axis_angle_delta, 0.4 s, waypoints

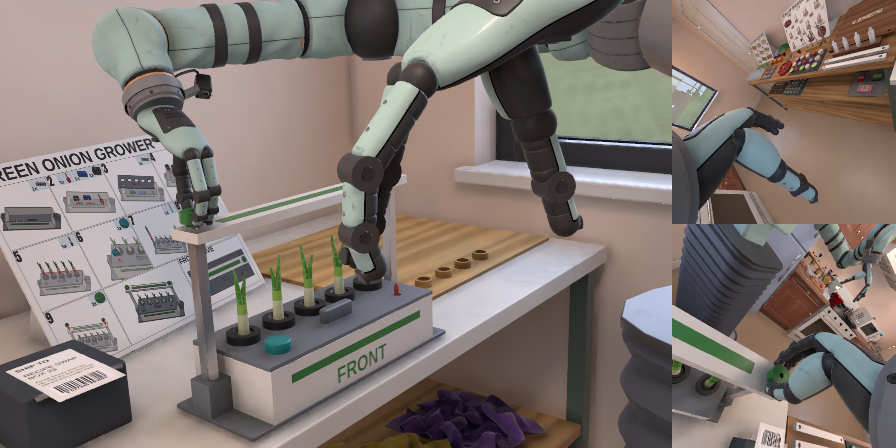R 461 -413 237, 0 0 -100, -17 99 0, 22, tips 13 21 104, 20 55 105, 6 57 105. L 456 114 335, 0 0 -100, -100 0 0, 81, tips 13 10 103, 18 -89 104, 3 -90 105. Base. Camera 628 387 421, -37 -90 -25, -92 39 -5

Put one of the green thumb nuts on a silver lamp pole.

right position: 0.3 0.1 -0.2; rotation: 0.01 -0.01 1.00 28.9; gripper: 2.8; thumb: 0.0 -0.4 0.0; index: 0.0 0.3 0.0; middle: 0.0 0.3 0.0
left position: 0.1 0.0 -0.1; rotation: -0.95 0.10 0.30 0.1
base: 0.0 0.0 0.0
